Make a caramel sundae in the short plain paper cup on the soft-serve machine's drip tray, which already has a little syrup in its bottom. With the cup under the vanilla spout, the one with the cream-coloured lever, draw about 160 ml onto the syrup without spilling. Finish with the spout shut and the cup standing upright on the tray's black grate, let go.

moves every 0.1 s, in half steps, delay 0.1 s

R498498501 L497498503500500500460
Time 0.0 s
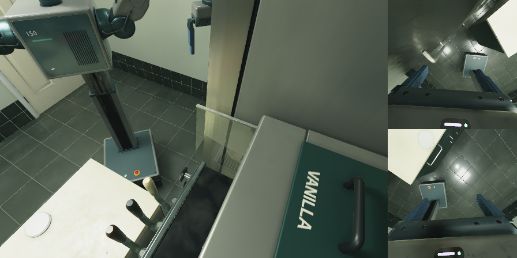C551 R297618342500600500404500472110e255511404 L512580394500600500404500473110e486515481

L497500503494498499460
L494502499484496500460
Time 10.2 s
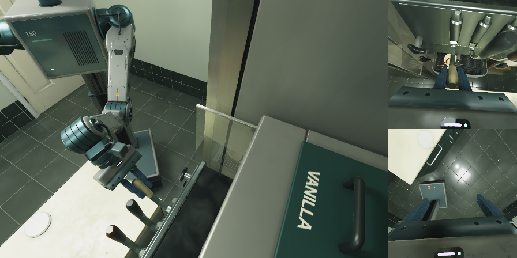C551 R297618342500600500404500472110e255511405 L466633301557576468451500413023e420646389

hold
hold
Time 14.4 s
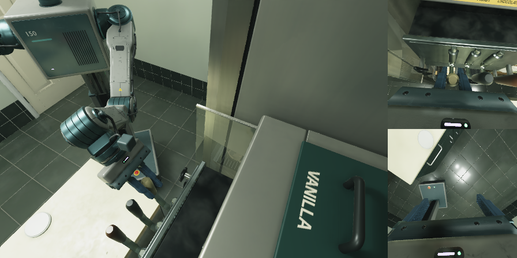C551 R297618342500600500404500472110e255511405 L475619296559574467451500413023e429635383

hold
hold
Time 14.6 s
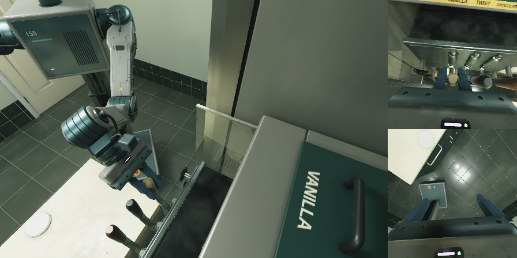C551 R297618342500600500404500472110e255511405 L476619295559574467451500413023e430634383

hold
hold
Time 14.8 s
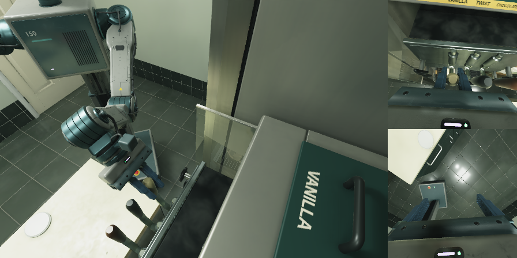C551 R297618342500600500404500472110e255511405 L476618295559574467451500413023e430634383

hold
hold
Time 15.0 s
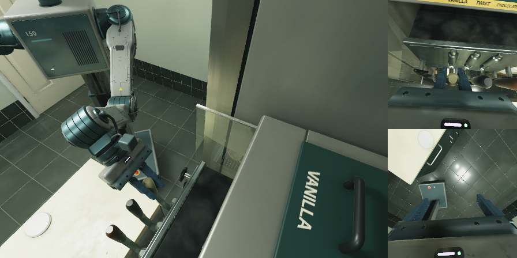C551 R297618342500600500404500472110e255511405 L476618295559574467451500413023e430634383

L500494503499500498523
hold
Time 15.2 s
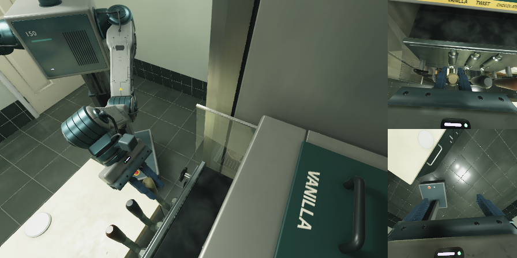C551 R297618342500600500404500472110e255511405 L476618295559574467451500413023e430634383

hold
hold
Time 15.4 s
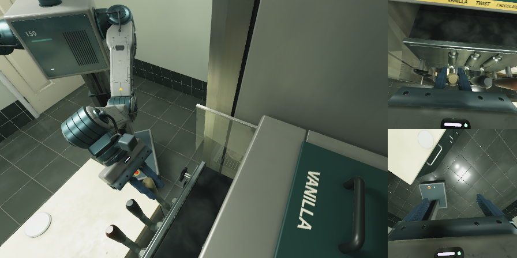C551 R297618342500600500404500472110e255511405 L476618295559573467451500413023e430634383

hold
hold
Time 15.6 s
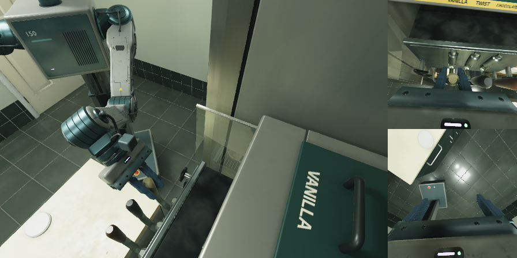C551 R297618342500600500404500472110e255511405 L476618295559573467451500413023e430634383

hold
hold
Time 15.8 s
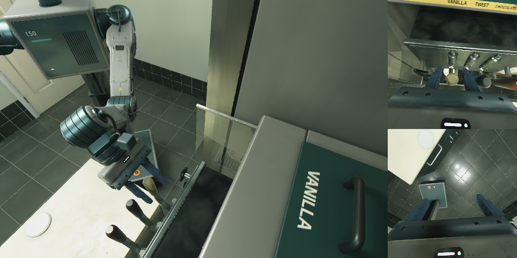C551 R297618342500600500404500472110e255511405 L476618295560573467451500413046e430634383

hold
L495488509
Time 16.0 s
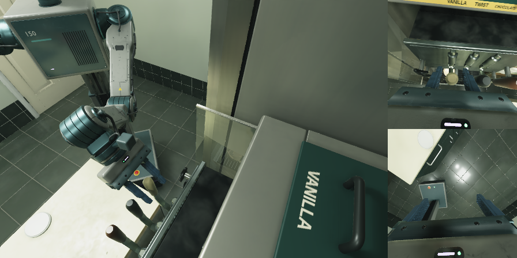C551 R296618342500600500404500472110e255511405 L476618295560573467451500413046e429634383

L482472515
L461446525
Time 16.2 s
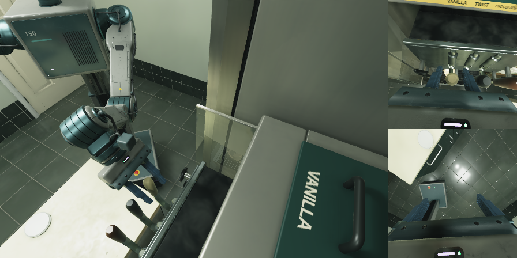C551 R297618342500600500404500472110e255511405 L476618295560573467451500413046e429634383

L441426536
L425422544
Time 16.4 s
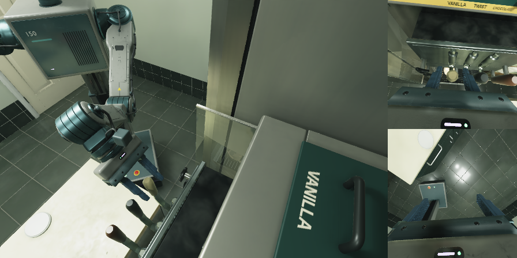C551 R297618342500600500404500472110e255511405 L473615297560573467451500413046e428633383

L412432550
L411454553
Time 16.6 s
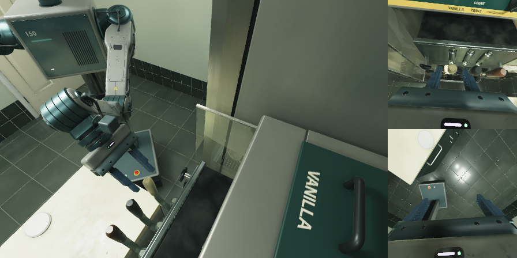C551 R297618342500600500404500472110e255511405 L468608300560573466451500413046e424632382

L419474549
L443490537
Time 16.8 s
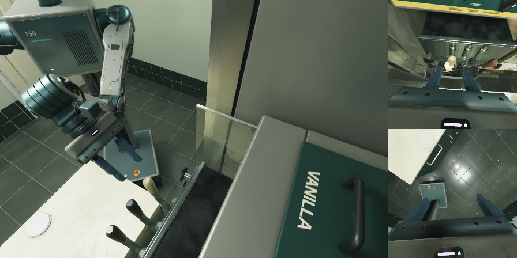C551 R296618342500600500404500472110e255511405 L460604304560573466451500413046e418631382

hold
L489498512
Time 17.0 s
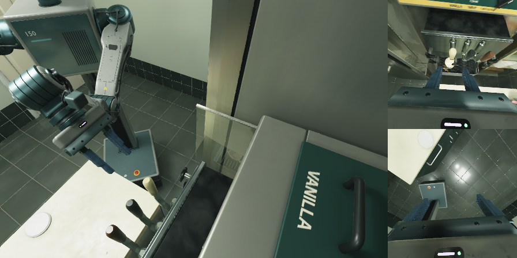C551 R296618342500600500404500472110e255511405 L454603307560573466451500413046e412632382

hold
hold
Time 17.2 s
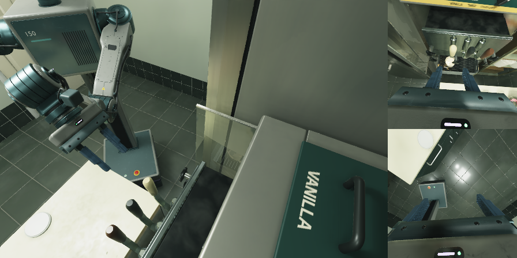C551 R296618342500600500404500472110e255511404 L453603308560573466451500413046e411633383

hold
hold
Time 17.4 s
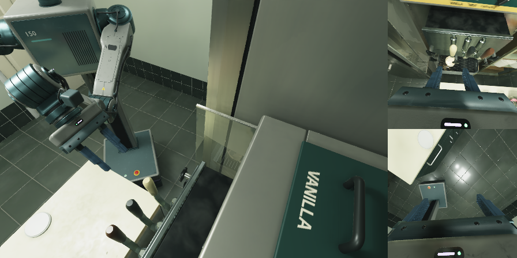C551 R297618342500600500404500472110e255511404 L453603308560573467451500413046e410633383

hold
hold
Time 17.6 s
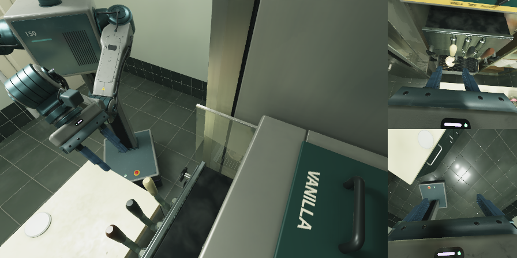C551 R297618342500600500404500472110e255511405 L453603308560573467451500413046e410633383

hold
hold
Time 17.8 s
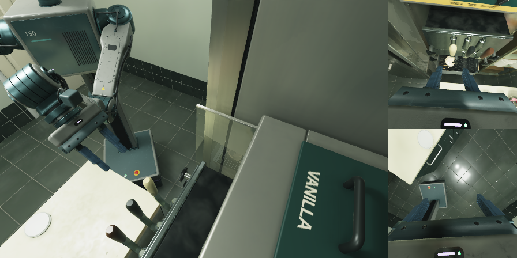C551 R296618342500600500404500472110e255511405 L452603308560573467451500413046e410633383

hold
hold
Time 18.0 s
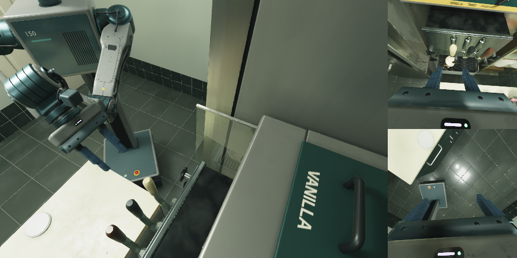C551 R297618342500600500404500472110e255511405 L453603308560573467451500413046e410633383

hold
hold
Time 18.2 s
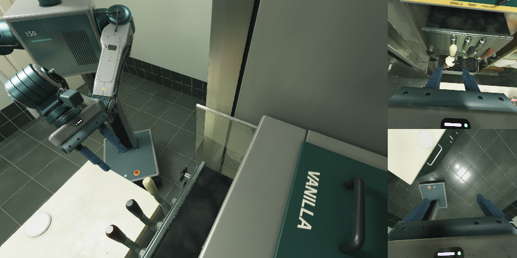C551 R297618342500600500404500472110e255511405 L453603308560573467451500413046e410633383

hold
hold
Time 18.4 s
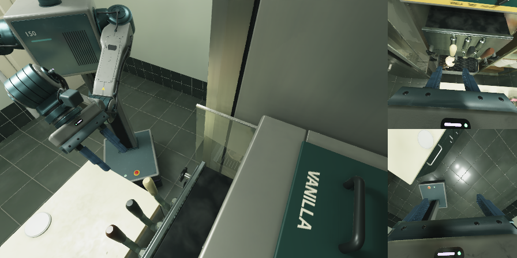C551 R297618342500600500404500472110e255511405 L453603308560573467451500413046e410633383

hold
hold
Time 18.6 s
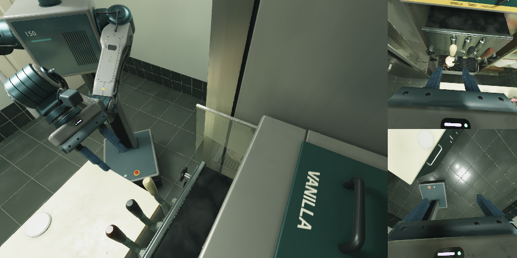C551 R297618342500600500404500472110e255511405 L453603308560573467451500413046e410633383

done
